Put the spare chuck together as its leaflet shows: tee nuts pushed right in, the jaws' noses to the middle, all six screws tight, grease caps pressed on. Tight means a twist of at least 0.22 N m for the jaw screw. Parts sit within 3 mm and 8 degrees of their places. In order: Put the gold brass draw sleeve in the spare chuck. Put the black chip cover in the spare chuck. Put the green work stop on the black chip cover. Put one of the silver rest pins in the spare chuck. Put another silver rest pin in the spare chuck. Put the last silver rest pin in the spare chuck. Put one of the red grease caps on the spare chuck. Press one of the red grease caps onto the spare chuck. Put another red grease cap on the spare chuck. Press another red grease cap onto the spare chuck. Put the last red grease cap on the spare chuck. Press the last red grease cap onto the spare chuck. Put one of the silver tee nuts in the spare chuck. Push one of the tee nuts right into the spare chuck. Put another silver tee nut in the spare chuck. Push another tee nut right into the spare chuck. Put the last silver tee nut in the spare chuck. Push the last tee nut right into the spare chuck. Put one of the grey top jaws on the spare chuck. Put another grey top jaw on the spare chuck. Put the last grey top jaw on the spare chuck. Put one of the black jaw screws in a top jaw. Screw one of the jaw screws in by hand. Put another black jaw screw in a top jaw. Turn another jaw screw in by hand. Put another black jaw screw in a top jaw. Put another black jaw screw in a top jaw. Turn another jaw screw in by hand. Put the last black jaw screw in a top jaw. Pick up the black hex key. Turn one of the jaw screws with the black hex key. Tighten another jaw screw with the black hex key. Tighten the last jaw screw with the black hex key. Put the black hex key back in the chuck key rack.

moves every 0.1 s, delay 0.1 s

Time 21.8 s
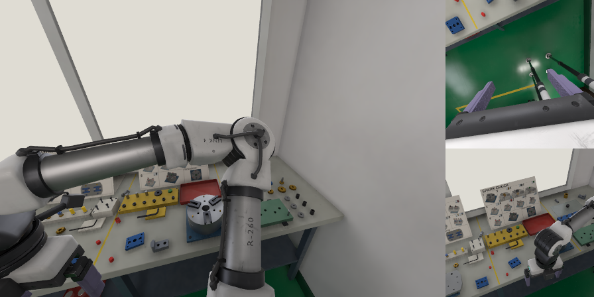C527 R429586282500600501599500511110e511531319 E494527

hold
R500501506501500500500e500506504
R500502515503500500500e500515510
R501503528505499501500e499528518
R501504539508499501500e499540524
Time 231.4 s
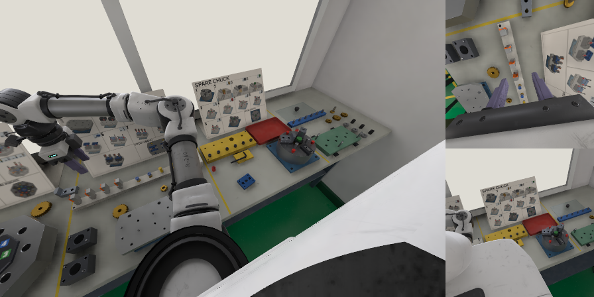C549 R379606328500600499455501589050e469560335 E474549

B499532500
B499530500
B500528500
B500527500
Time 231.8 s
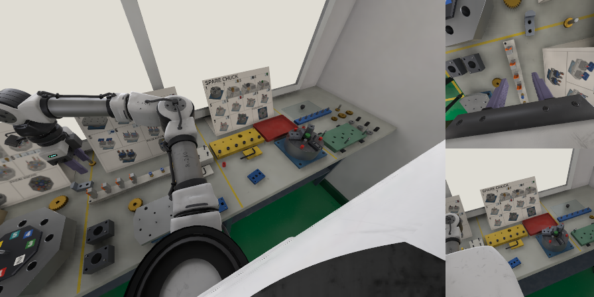C549 R379606328500600499455501589050e470560336 E474549

B500525500
B499523500
B499521500
B500519500
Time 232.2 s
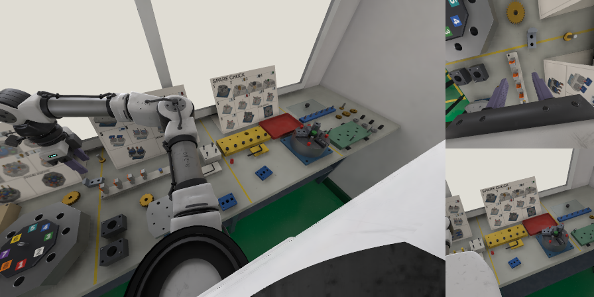C549 R379606328500600499455501589050e469560335 E474549

B500517500
B500515500
B500513500
B500510500
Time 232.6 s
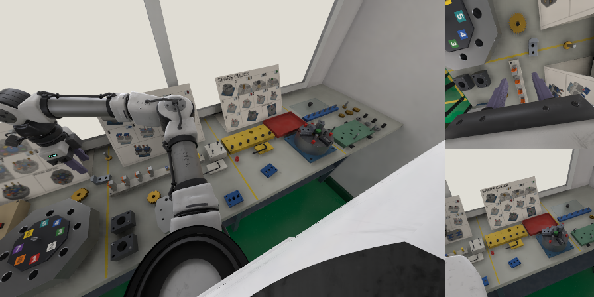C549 R379606328500600499455501589050e469560336 E474549

B499508500
B499506500
B500504500
hold
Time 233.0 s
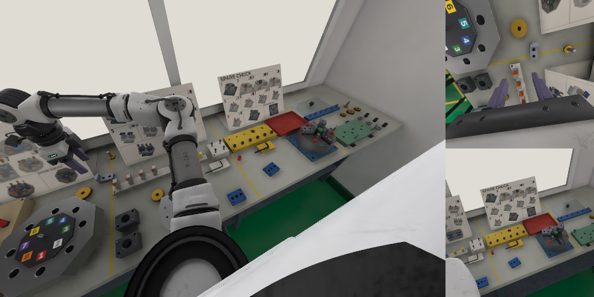C549 R379606328500600499455500589050e469560336 E474549

hold
hold
hold
hold
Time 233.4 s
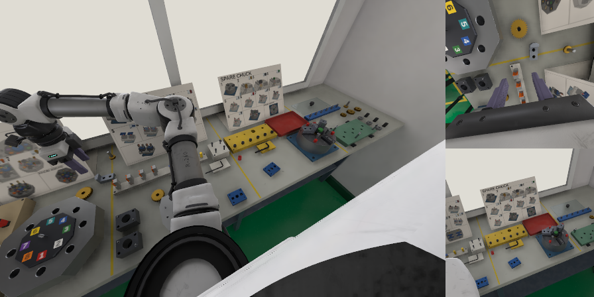C549 R379606328500600499455501589050e469560336 E474549

hold
R496506504500501500500
R492513508500503500503
R487522513500505500500
R484528517500506500497
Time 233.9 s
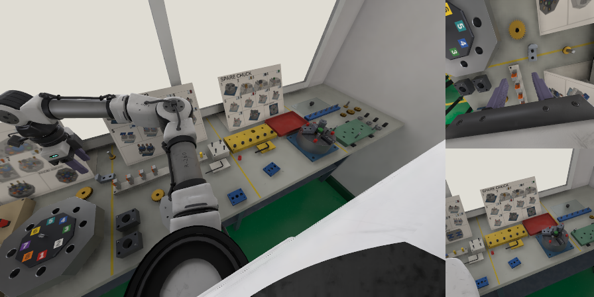C549 R377610330500600499458501591050e466563335 E474549

R483529518500506500500
R485530516500506501500e487513497
R488532512501505501500
R492534509
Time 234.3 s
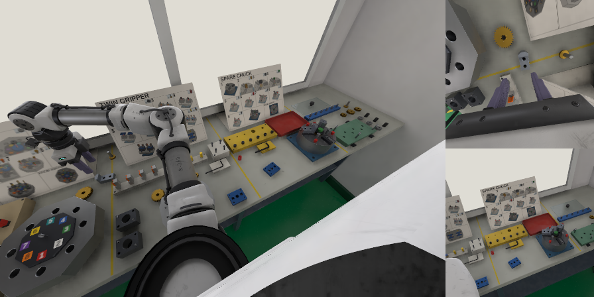C549 R371622337499600499466501594047e461568334 E474549

R496527504
R499517501500500500500
R500507500
R500502500
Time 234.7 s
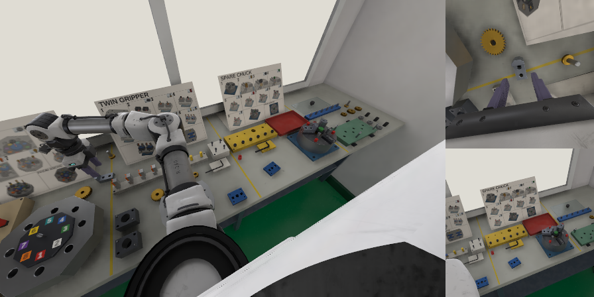C549 R369631339500600499467500594047e460573334 E474549

hold
hold
R500508500
R500517500
R500522500
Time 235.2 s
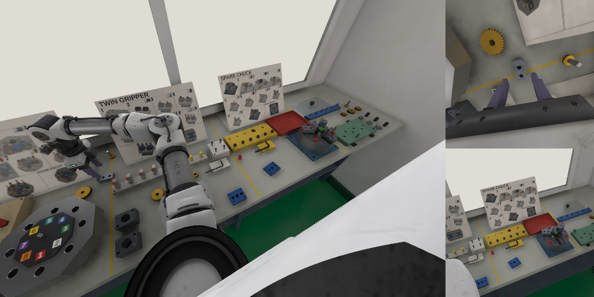C549 R369634339499600500467500594047e460575334 E474549

R500521500
R500519500
R500517500
R500514500
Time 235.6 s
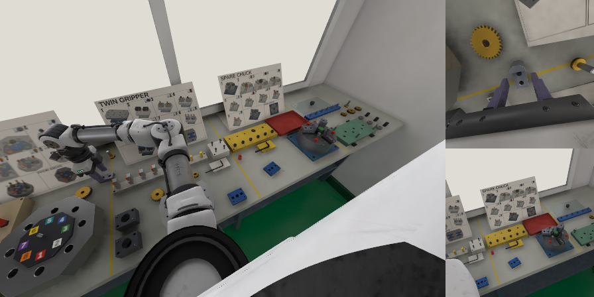C549 R369642339499600499467500594047e460580334 E474549

R500510500e501502500
R500505500
hold
hold
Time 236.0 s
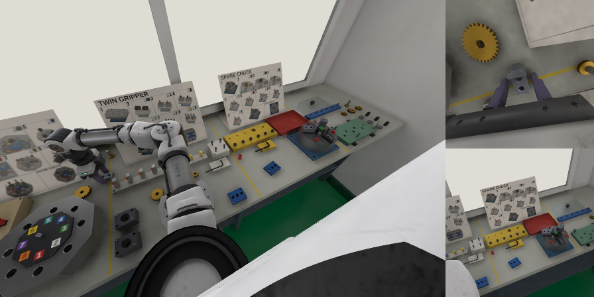C549 R369645339499600499467500594047e460579334 E474549

R500500500500500500460
R500501500500500500460
R500500500500500500460
R500500500500500500460
hold
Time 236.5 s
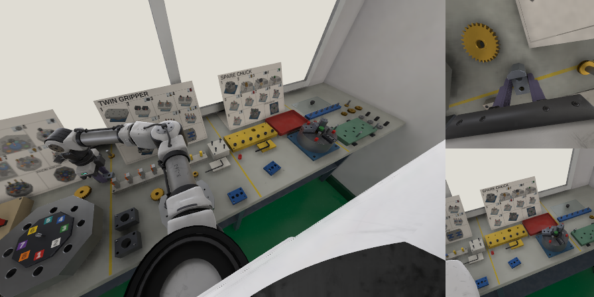C549 R369645339499600499467500594030e460579334 E474549

hold
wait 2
R500492500
R500482500
R500469501
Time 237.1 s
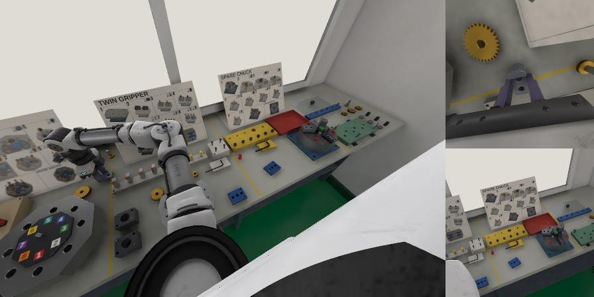C549 R369642339500600499467500594030e460578334 E474549

R500461501
R503459499e504478501
R507460497500501500500
R511462495500503500500
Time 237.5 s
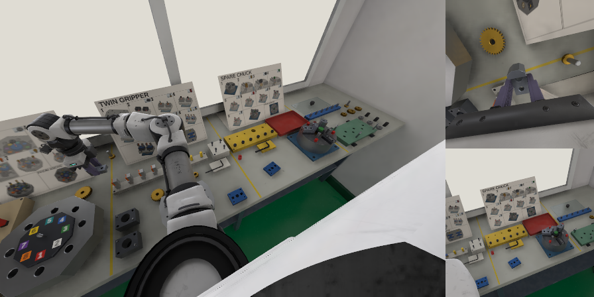C549 R370628339499600500467500595030e461572334 E474549

R515466494500505500500e514482502
R519466493500507500500
R522468491500507500500
R524467490500508500500
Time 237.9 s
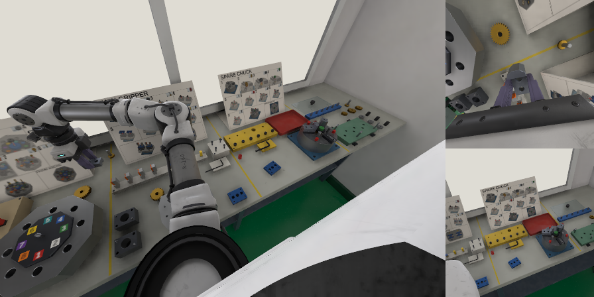C549 R378611336499600500476500597030e469562336 E474549

R524470489499508499500e521482502
R518477492499505499500
R511486496500503500500
R505494498
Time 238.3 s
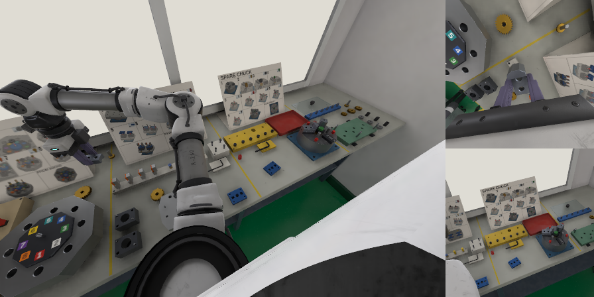C549 R386602332499600500484500599030e475558336 E474549

hold
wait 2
B500499500
B500497500
B499494500
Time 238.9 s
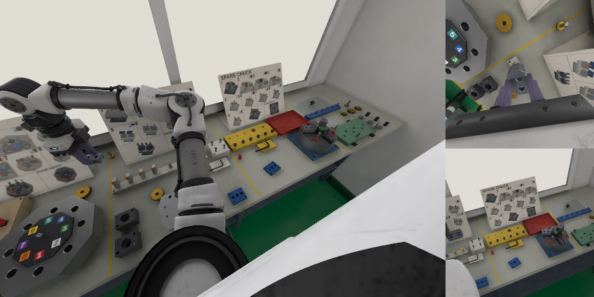C549 R386602332499600500484500599030e476557336 E474549

B498490500
B498486500
B498483500
B497480500
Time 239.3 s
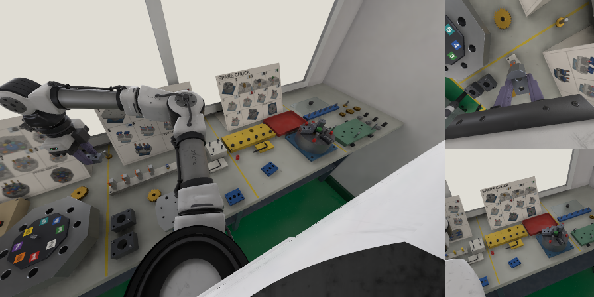C549 R386602332499600500484500599030e477557337 E474549

B497477500
B496474500
B496471501
B495468501
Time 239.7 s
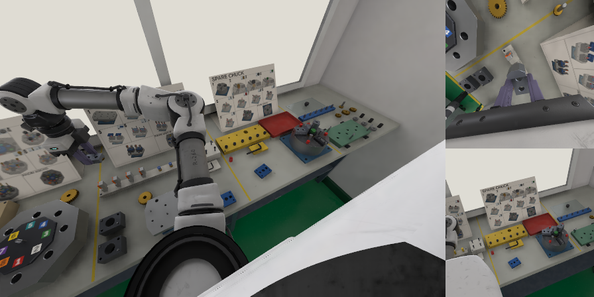C549 R386602332499600500484500599030e477557337 E474549

B495466500
B495464500
R500499500 B495462500
B495460500
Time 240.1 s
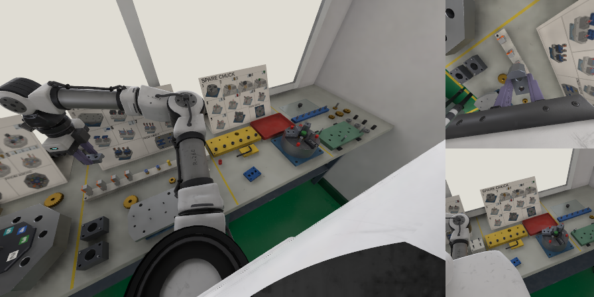C549 R386602332499600500484500599030e478557337 E474549

B494458500
B494457501
B493455501
B493454500
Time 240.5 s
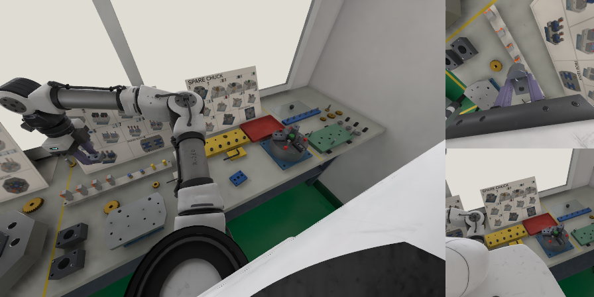C549 R386602332499600500484500599030e478557337 E474549

B493454500
B494454500
B494454501
B494453501
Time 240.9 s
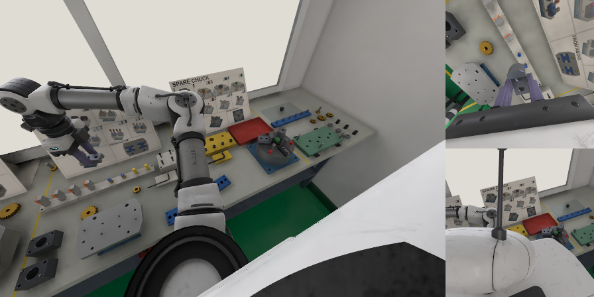C549 R386602332499600500484500599030e478557337 E474549

B493454500
B493454500
B494455500
B494456501
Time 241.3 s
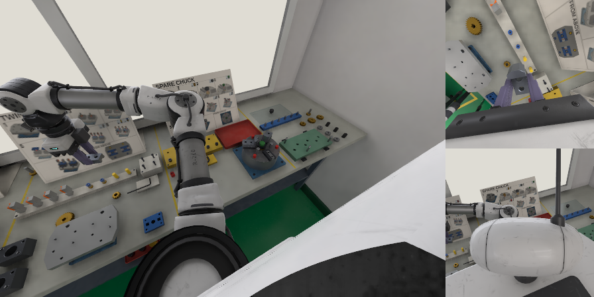C549 R386602332499600500484500599030e478557337 E474549

B494458500
B494460500
B495462500
B495464501
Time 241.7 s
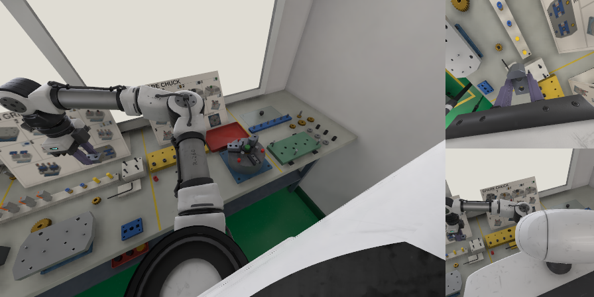C549 R386602332499600500484500599030e478557337 E474549

B495466501
B495468500
B496471500
B497474500
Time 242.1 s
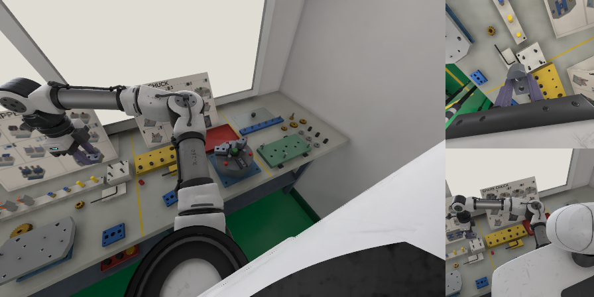C549 R386602332499600500484500599030e476557336 E474549

B497477500
B497480500
B497483500
B498486500
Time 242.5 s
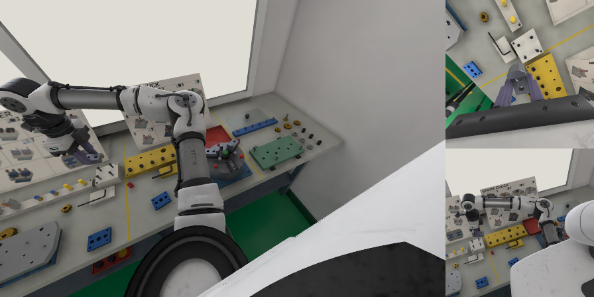C549 R386602332499600500484500599030e476557337 E474549

B499489500
B499493500
hold
hold
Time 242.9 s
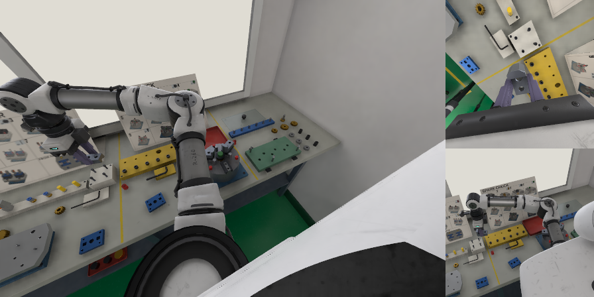C549 R386602332499600500484500599030e476557336 E474549

hold
hold
hold
hold
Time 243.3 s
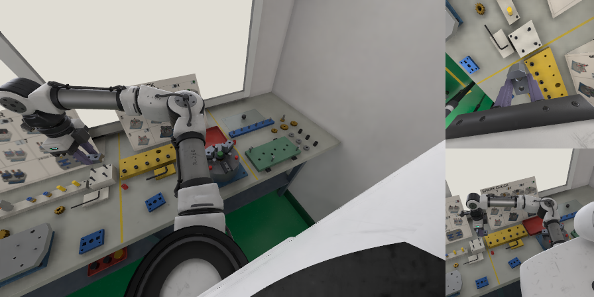C549 R386602332499600500484500599030e476557336 E474549

hold
R509499501500503500500
R519499501500507500500
R531499502500511500500
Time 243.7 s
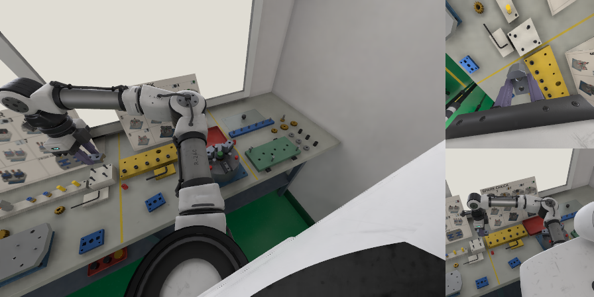C549 R390602333499600500489500599030e480557337 E474549

R539500503500513500500e539498503
R544500504499515500500
R544500503499515500500
R544500503500515500500e544498497
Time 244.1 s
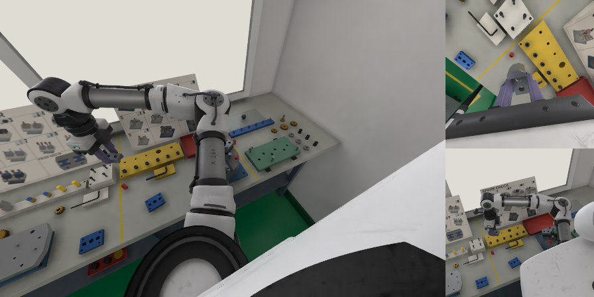C549 R409603334499600500512500599030e497558338 E474549

R544500504500516500500
R544499504500516500500
R544500503499515499500e543499490
R544500503499515499500
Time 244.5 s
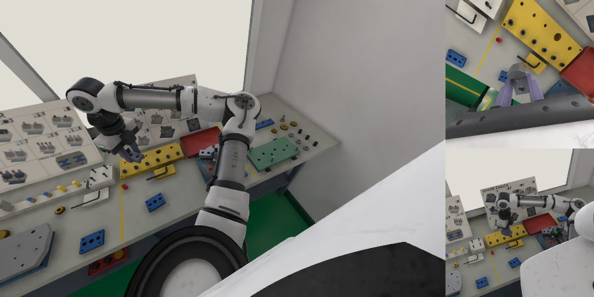C549 R425603335499600500532500595030e516558334 E474549

R543499503500515500500
R543499504500515500500
R543500504500515500500e541500481
R543500504499515500500
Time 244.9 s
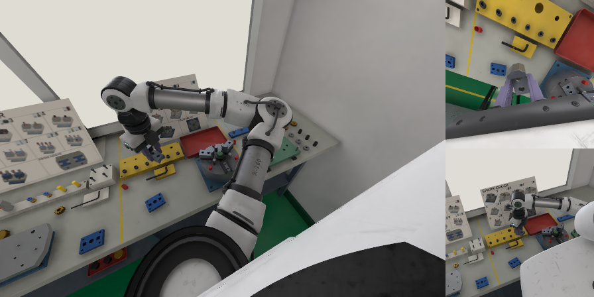C549 R446604337498600501554500584030e534559327 E474549

R543500504500515500500
R544500503500515499500e537502474
R544500503500516499500
R544500503499516500500
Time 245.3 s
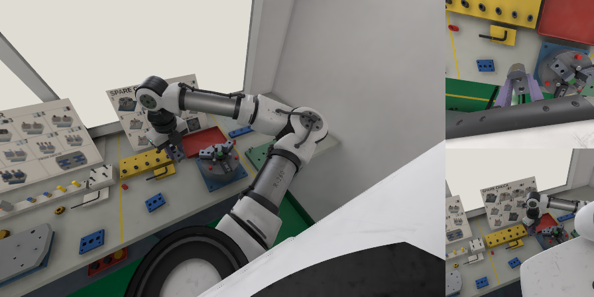C549 R462603338499600501570500572030e549559316 E474549

R543500504500515500500e533502469
R543502503500514500500
R543505503500512499500
R543507503500510500500e526509468
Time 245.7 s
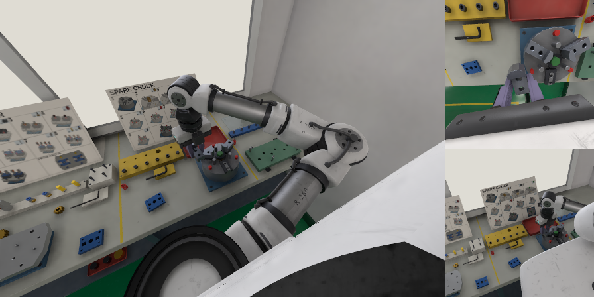C549 R481604340499600501583501556030e563561303 E474549

R543509502500508500500
R540511501500508500500
R536514501500507499500
R527522501500505499500e513512478
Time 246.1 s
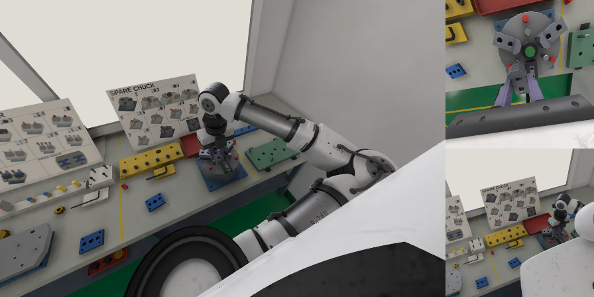C549 R497610340499600501589501546030e572567290 E474549

R519528501
R510524500500501500500
R503516500
R500507500
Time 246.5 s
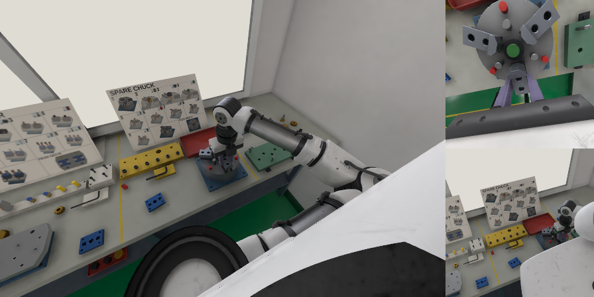C549 R503620341499600501590500544030e574573285 E474549

hold
hold
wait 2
R500501500
R500503500
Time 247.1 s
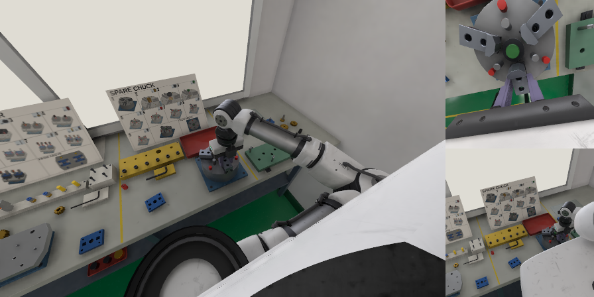C549 R503621341499600501590500544030e574573285 E474549

R501503500
R501502500
R500501500
hold
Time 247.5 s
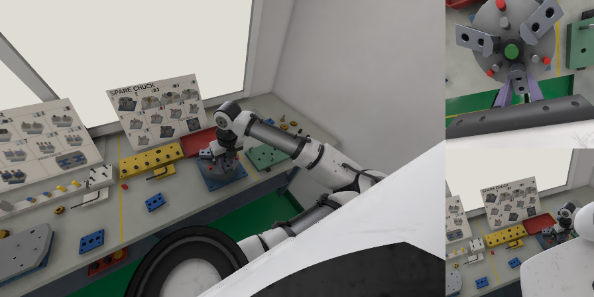C549 R503622341499600501590500544030e574574285 E474549

hold
hold
hold
hold
R500499499
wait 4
R500500500
R501501500
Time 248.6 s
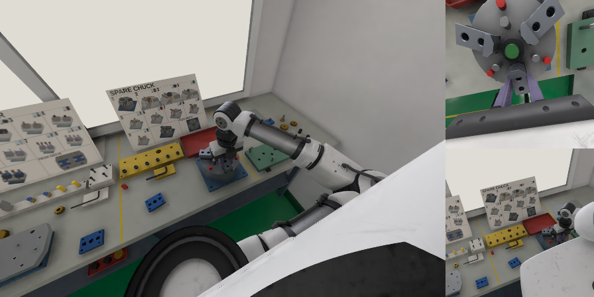C549 R503622340499600501590500544030e574574285 E474549

R501502500
R500502500
R500502500
hold
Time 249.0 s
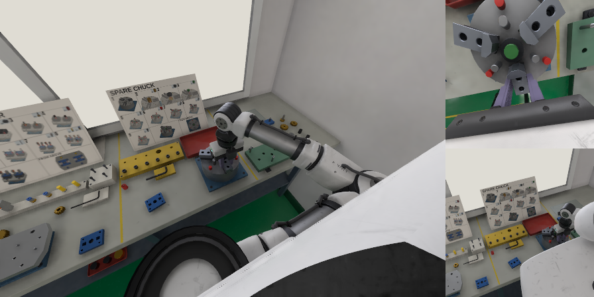C549 R503623341499600501590500544030e575574285 E474549

hold
R500502500500500500515
R500502500500500500514
hold
R500501500
R500498500
R499493500e500493500
R499485500
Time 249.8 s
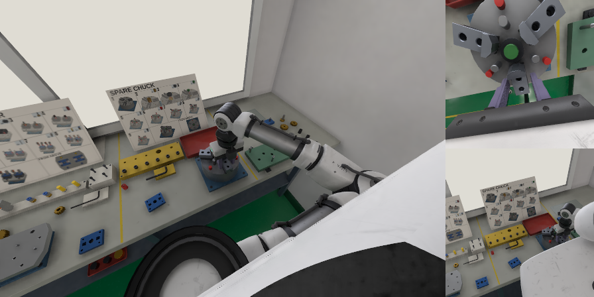C549 R503622340499600501590500544044e574573285 E474549

R500479500
R500477500
R500478500
R500483500
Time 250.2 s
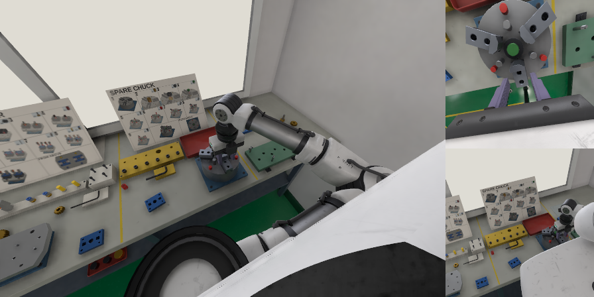C549 R503613340499600501590500544044e574569286 E474549

R500489500
R500495500
hold
hold
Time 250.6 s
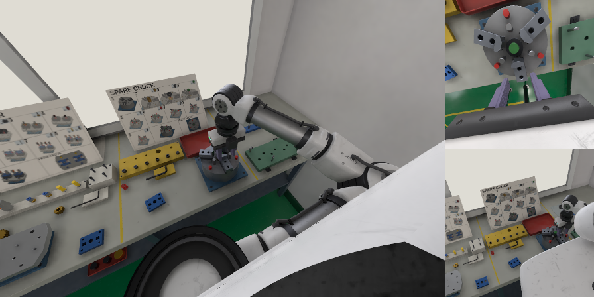C549 R503609340499600501590500544044e574567286 E474549

R491500502500500500503
R480500504500500500496e491493517
R468500507
R460499509500500500493
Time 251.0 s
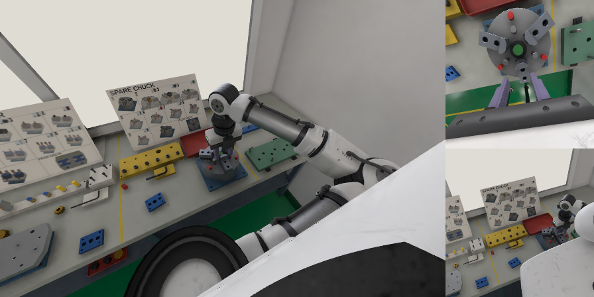C549 R497609342499600501590500544047e570565293 E474549

R456498509
R455499509500500500491
R456501511e470492535
R456504513
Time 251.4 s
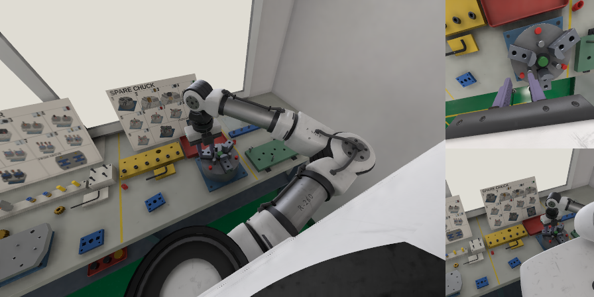C549 R477609346500600500590500544034e558562309 E474549

R457508514
R458512515501500501497
R460514516501500501507e467503527
R461516517
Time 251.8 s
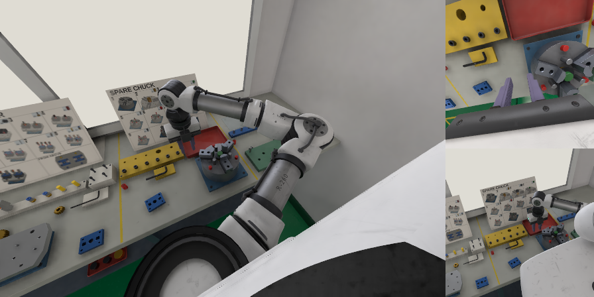C549 R461613352499600501590500544031e544563322 E474549

R460517517500500500500
R460518517
R462517516e465506518
R466518514501500501503
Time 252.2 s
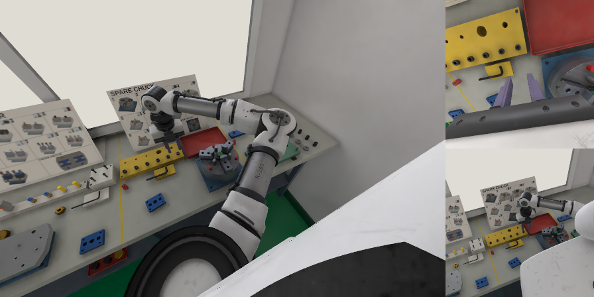C549 R445621359500600500590500544031e529566331 E474549

R473524511
R481531508500500500494
R490528504500500500500
R497518501e498507501
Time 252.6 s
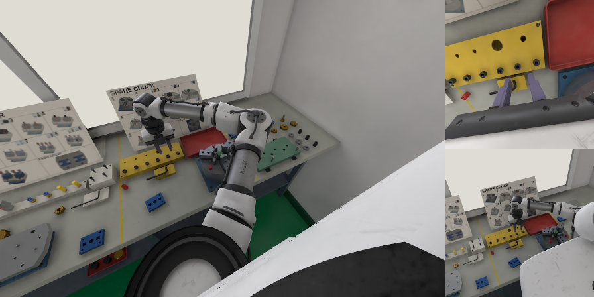C549 R434631363500600500590500544034e520572335 E474549

R501508500501500500504
hold
hold
hold
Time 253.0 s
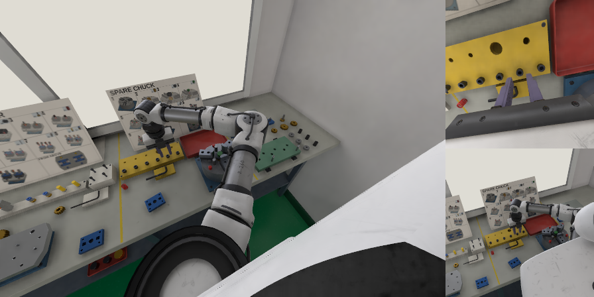C549 R434634363500600501590500544028e520572335 E474549

hold
R501506501499500501503
R502512501
R502514501
R501511500
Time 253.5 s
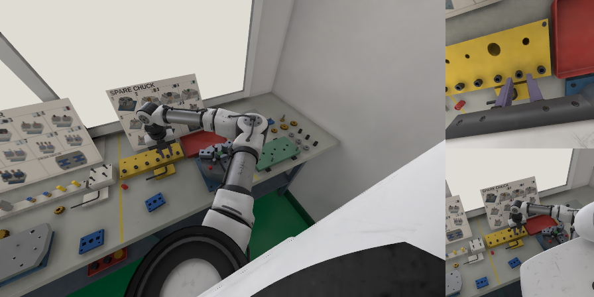C549 R435638364499600500590501544031e521574335 E474549

R500508500500500500495
R500505501
hold
R500501500500500500505
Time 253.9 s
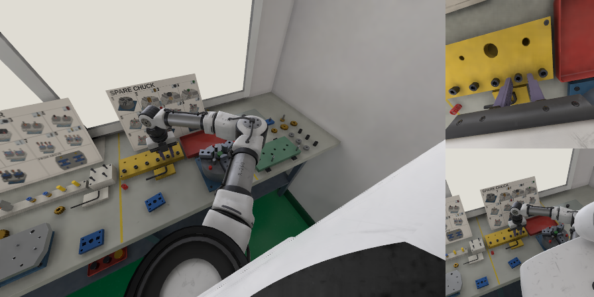C549 R435640364499600500590501544026e521576335 E474549

R500500499500500500474
hold
R500500500
hold
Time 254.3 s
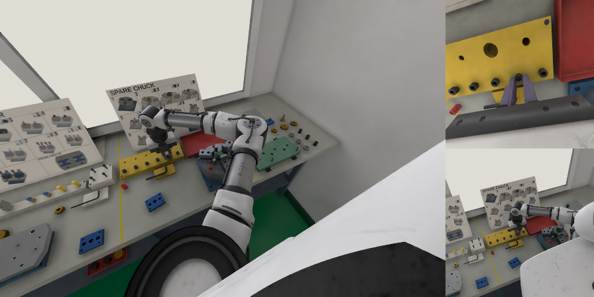C549 R435640364499600500590501544015e521576335 E474549

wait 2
R499497500
R499494500
R500490500
R500487500e500490500
